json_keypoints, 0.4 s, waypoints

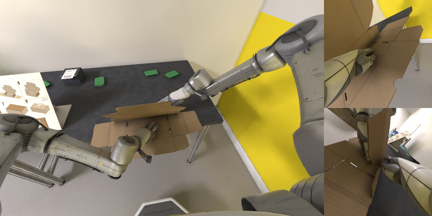R 595 -153 891, 0 9 -100, -1 100 9, 40, tips 30 104 102, 29 155 104, 5 165 110, -19 153 110. L 446 10 828, 9 -4 -100, -87 49 -10, 38, tips 31 -107 98, 29 -155 104, 5 -166 109, -18 -155 108. Base. Camera 133 -13 1449, 66 -10 -75, -15 -99 0
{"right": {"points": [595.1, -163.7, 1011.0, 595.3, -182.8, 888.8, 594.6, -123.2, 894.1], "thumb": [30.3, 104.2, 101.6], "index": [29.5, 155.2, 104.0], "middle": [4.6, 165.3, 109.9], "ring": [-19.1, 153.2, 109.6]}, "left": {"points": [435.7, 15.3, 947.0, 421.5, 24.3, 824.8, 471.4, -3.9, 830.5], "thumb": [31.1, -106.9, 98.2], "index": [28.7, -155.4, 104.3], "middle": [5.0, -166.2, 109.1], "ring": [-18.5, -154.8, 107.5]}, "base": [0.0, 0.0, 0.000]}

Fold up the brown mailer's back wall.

{"right": {"points": [571.8, -156.8, 1002.2, 572.5, -183.6, 881.7, 571.7, -125.1, 882.9], "thumb": [31.2, 105.5, 100.3], "index": [29.5, 155.3, 103.8], "middle": [4.6, 164.9, 110.3], "ring": [-19.5, 156.0, 104.9]}, "left": {"points": [438.8, 14.8, 941.4, 426.3, 22.5, 820.4, 463.2, 1.7, 822.7], "thumb": [30.9, -105.9, 99.6], "index": [28.6, -155.6, 104.1], "middle": [5.0, -154.2, 121.6], "ring": [-18.6, -153.1, 109.4]}, "base": [-0.1, -0.1, 0.000]}
